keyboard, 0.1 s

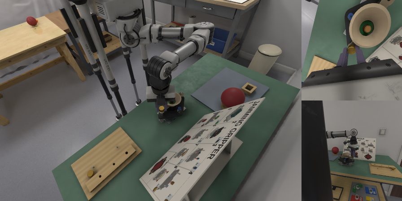R 2 518 379, 1 100 0, 100 -1 -2, 23. Base. Camera 618, -7 77 63, 100 9 0

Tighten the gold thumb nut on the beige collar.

> e1 z15
